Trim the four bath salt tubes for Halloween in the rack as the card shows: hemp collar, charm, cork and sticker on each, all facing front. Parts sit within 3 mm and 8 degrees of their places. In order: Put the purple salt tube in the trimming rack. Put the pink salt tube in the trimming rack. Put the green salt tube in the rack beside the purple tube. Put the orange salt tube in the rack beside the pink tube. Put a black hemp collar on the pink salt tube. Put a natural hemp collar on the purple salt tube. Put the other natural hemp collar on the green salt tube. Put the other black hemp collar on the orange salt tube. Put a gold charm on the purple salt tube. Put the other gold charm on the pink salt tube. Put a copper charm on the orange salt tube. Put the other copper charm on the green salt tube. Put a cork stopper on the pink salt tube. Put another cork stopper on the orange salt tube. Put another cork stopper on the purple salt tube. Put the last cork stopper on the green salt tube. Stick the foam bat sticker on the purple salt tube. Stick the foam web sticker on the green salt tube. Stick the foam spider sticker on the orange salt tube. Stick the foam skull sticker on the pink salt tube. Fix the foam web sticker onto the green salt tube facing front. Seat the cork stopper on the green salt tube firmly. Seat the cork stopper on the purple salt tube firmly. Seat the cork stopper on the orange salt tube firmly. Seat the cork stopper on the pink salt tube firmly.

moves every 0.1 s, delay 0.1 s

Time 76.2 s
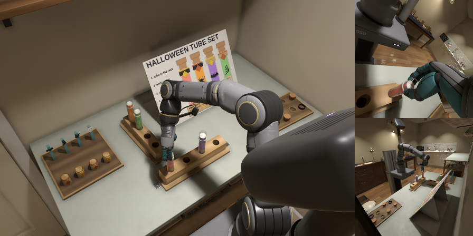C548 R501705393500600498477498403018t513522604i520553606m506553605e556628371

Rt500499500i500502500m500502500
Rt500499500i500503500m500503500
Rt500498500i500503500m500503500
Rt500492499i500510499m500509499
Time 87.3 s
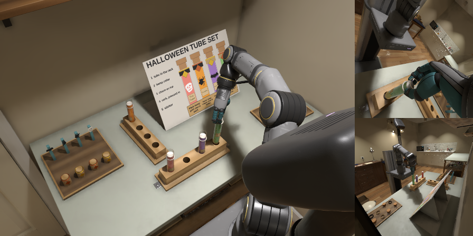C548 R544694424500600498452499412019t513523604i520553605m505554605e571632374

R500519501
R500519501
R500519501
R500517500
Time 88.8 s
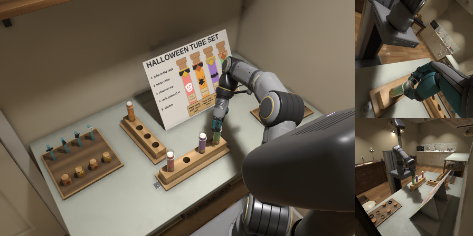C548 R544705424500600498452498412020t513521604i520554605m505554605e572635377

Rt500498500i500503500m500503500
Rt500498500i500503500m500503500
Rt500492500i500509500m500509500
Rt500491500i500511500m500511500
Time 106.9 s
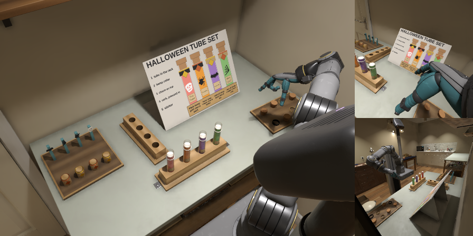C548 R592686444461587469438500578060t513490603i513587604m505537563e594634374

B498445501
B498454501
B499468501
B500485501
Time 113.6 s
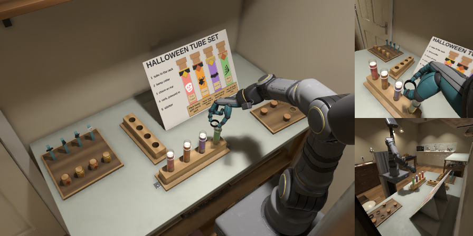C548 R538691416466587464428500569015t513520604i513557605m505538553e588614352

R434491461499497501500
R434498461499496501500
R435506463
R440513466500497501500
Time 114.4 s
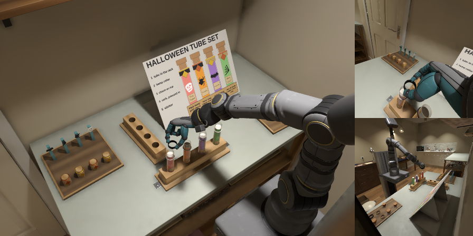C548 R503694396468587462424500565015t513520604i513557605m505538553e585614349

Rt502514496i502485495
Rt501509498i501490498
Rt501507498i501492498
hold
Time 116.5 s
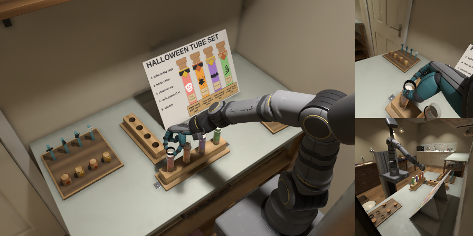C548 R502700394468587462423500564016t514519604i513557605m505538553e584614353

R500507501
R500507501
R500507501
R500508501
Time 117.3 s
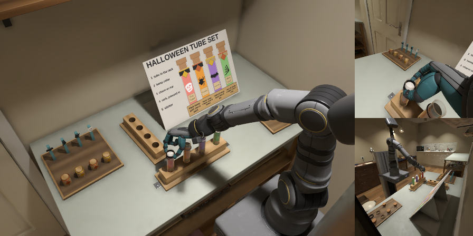C548 R502704395468587462423500564016t514519604i513557605m505538553e583615358

hold
hold
hold
hold
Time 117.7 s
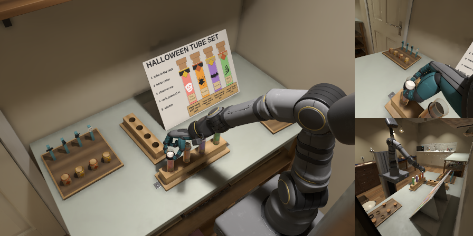C548 R502706394468587462423500564016t514519604i513557605m505538553e583615359

Rt500504499i500496499
R501500501500500501500t501500500i500499500
Rt500499500i500501500
Rt500498500i500502500
Rt500498500i501502500
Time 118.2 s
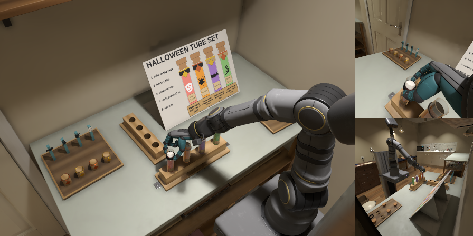C548 R502706394468587462423499564018t514517604i513559606m505538553e583615359

Rt500497500i500503500
Rt500494500i500508500m500499504
Rt499495500m500500505
Rm500500505
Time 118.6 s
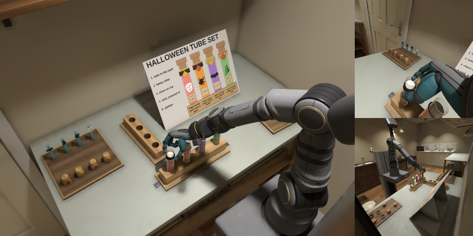C548 R502706394467587462423499564024t514514604i513564606m505537554e583615359

Rm500500505
Rm500500504
Rm500499504
hold
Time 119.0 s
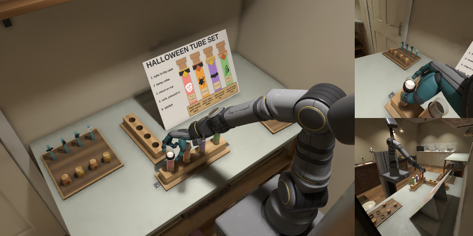C548 R502706394467587462423499564028t513511604i513567605m505537561e583615359

R500500500
R500494500
R500483501
R505472505500502500500
R515465511500505500500
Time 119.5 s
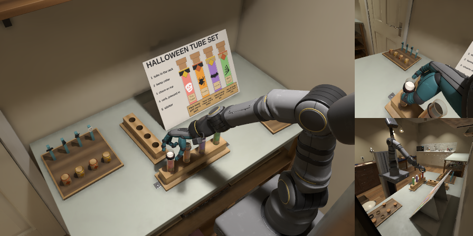C548 R502704394467587462423499564028t513511604i513567605m505536562e583615358

R531467518500508500500
R547475525500511500500
R558485531500513500500
R564494534499514500500e500501477
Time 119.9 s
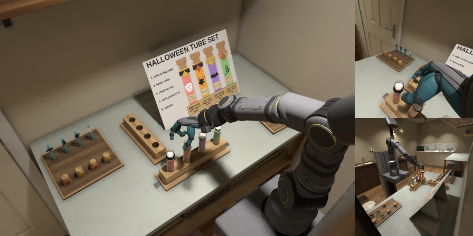C548 R511694400464587466429498570028t513511604i513567605m505536562e586614346

R566500536499515499500
R567505536499515499500
R567508537500515499500
R568512537500515500500
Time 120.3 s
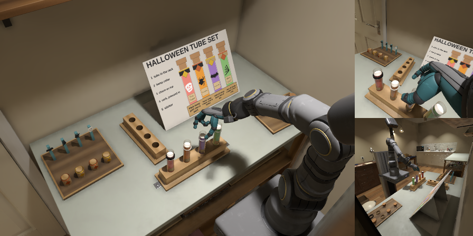C548 R530694410459587471440499580028t513511604i513567605m505536562e586614341

R568514538500515500500
R568515538500515499500
R567514539500515499500
R567513539500515499500
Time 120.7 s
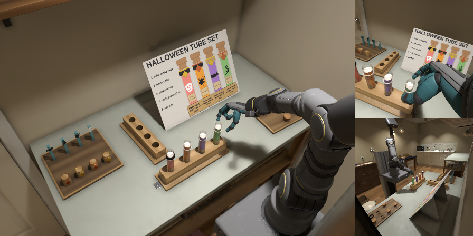C548 R548697420455586477452499588028t513511604i513567605m505536562e587613346

R566514540500516500500
R566515541500516500500
R566517540500516499500
R565519539500515499500
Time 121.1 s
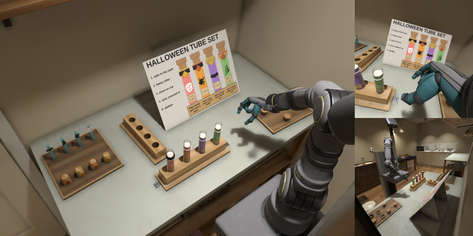C548 R570702434452586485468499595028t513511604i513567605m505536562e592614356

R565521537500515499500
R565522537500515500500
R566523536500516500500
R566524537500516500500e530520535
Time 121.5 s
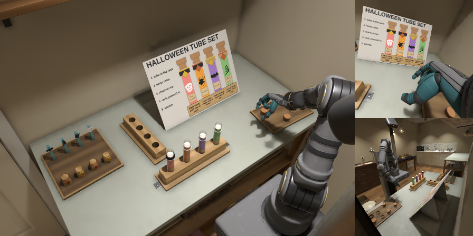C548 R590708446450586492483500599028t513511604i513567605m505536562e598617368

R565524537500516499500e530523533
R564524538500515499500
R563523538500515499500
R562523539500516500500
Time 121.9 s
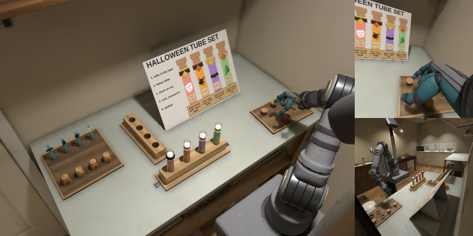C548 R609715457450586499499500600028t513511604i513567605m505536562e607624378

R560524540500516500500
R559526540500515500500
R551527535501514500500
R539528528501512499500
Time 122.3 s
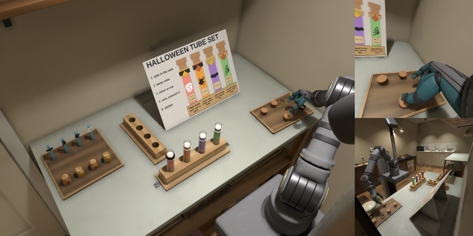C548 R628723469450586507514501599028t513511604i513567605m505536562e615633388

R525524519501509499500
hold
hold
hold
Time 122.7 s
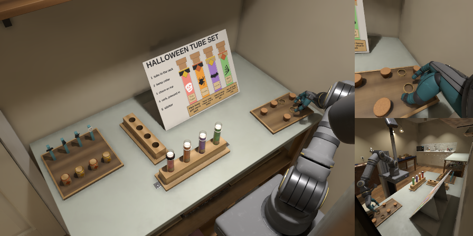C548 R636730475451586511523500597028t513511604i513567605m505536562e620642393

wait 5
R499500500
hold
hold
R499499500
hold
hold
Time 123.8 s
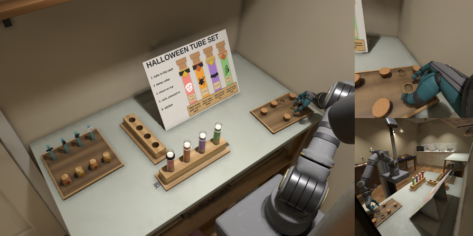C548 R636730475451587512524500597028t513511604i513567605m505536562e620643393

R499505504
R499510507
R499514509
R499516508
R499516505
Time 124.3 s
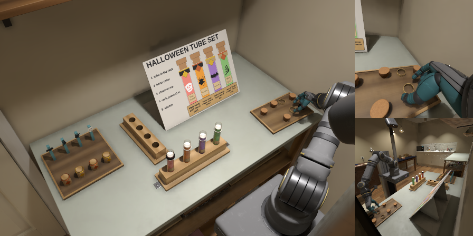C548 R636732477451587512524500597028t513511604i513567605m505536562e620645394

R499516503
R499512501
hold
hold
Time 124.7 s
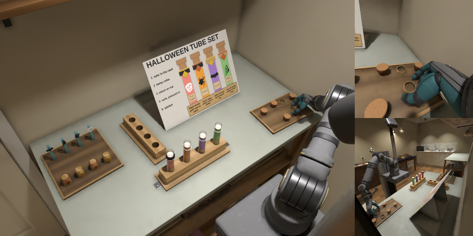C548 R636737478451587512524500597028t513511604i513567605m505536562e621648396

R500501500
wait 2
Rt500503500i500497500
Rt500505500i500495500
hold
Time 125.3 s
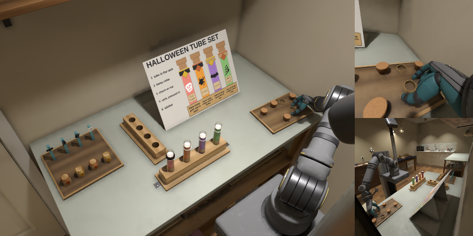C548 R636738478451587512524500597028t513511604i513567605m505536562e622649396

Rt500505500i500495500
Ri500495500
Rt500504500i500495500
Ri500495500
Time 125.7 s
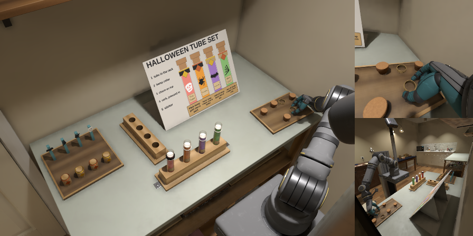C548 R636738478451587512524500597020t513516604i513561605m505536562e622649396

Rt500504500i500494500
Rt500502500i500496499
Rt500509498i501490497m500500498
Rt501516496i502484495m500500497
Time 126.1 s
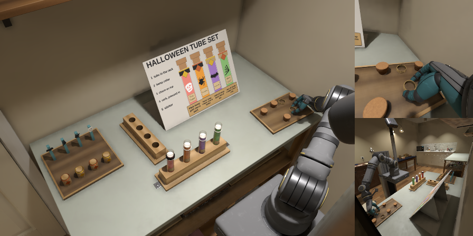C548 R636737478451587512524500597017t513518605i513558606m505536562e622648396

Rt501518495i502484495
R499498500t500513497i501489497m500500497
R499489500t500508499i501493499m500500497
R497478499
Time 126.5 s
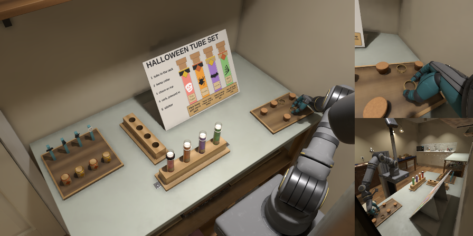C548 R636738478451587512524500597015t513519604i513557605m505536559e622649396

R491468495500496500500m500500497
R483461490500490500500
R469460482500484500500
R457461476500480500500i501491497m500500498
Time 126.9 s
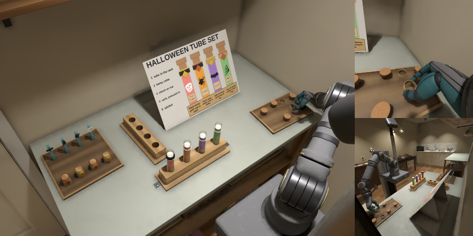C548 R634730477451587511521500598016t513519604i513557606m505536556e619643394

R445465470500478500500t500510498i501489497
R439467466499476501500t500512497i501487496m500501498
R435470463499476501500t501515496i502486496
R434471461499475501500t501516496i502485496
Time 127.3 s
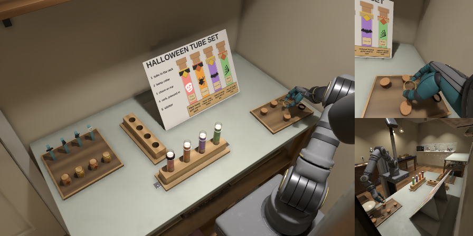C548 R620719469450587501500499600015t513519605i513557605m505537554e614633388

R433472460500475500500t502518495i503483495
R432473461500475500500
R431475461500475500500t501517495
R431477461499476500500
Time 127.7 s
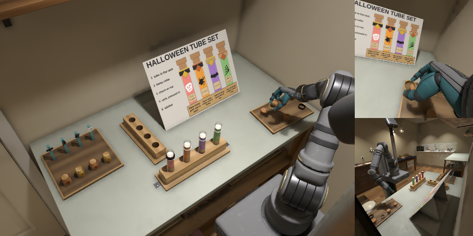C548 R603711458451587490479499598015t513519604i513557605m505537553e606625380

R432478462499476500500
R432478462499476500500
R432480462499476501500
R432483462499475501500
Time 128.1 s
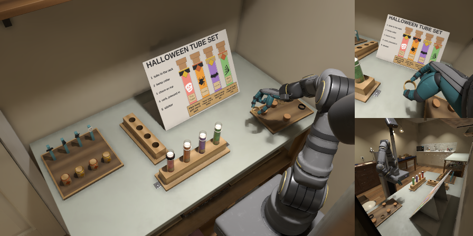C548 R583704446456587478455500590015t513520604i513557605m505537553e599619372

R432484462499476501500
R431484462500476500500
R431484461500476500500
R430484461500476500500
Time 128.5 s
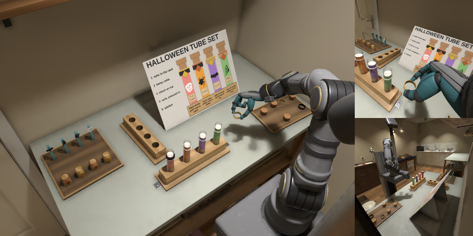C548 R560698433463587466432500574015t513520604i513557605m505537553e594616366

R431488462500476500500
R434492464500477501500
R446502470500480501500
R459510478499484501500
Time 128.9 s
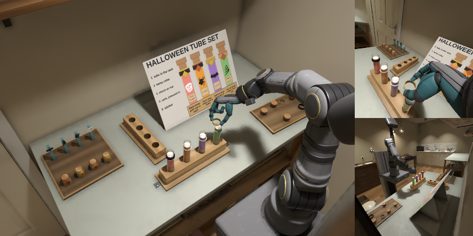C548 R542695422472587459418500557015t513520604i513557605m505537553e589615363

R476512487
R488508494t502511498i501488497
R495503498500498500500t501507499i500492498
hold
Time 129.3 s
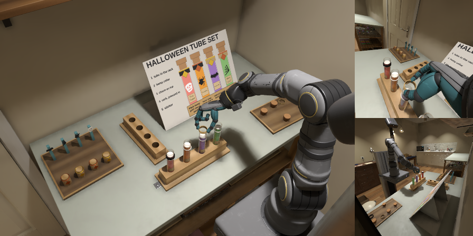C548 R530697415479586454409500542015t513520604i513557605m505537553e588616366

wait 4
R501500501
hold
hold
R502501501
R503502500500500499500
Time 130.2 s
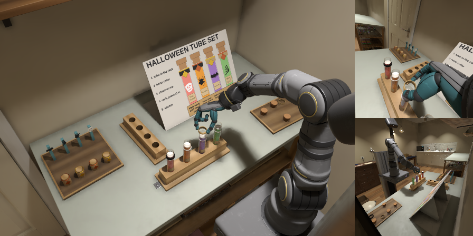C548 R529697415479587455409500542016t513518604i512557605m505537553e588616366

R503504500
R502505499
R501506500499500499500
R501506500
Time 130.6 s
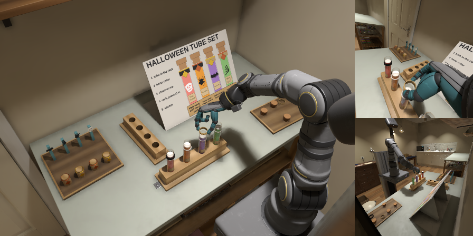C548 R530698415480587455409501542016t513518604i512557605m505537553e588616366

R500506501
R500506501
R500507500
R501508500
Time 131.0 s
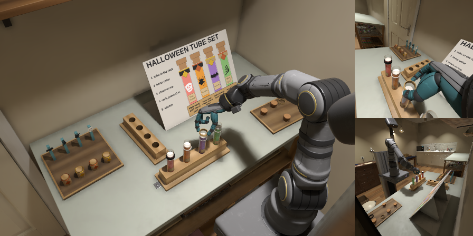C548 R530700415480586454409502542016t513518604i512557605m505537553e588617368

R501508500
R501508500
R501507500
R501507500
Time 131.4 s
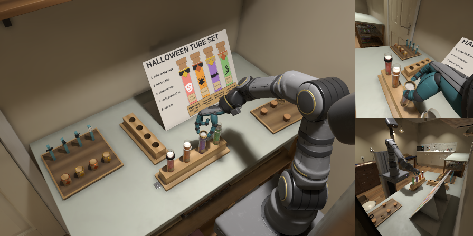C548 R530703415480586454409502542016t513518604i512557605m505537553e588617369

R500507500t499509498
R500507500
R500506501
hold
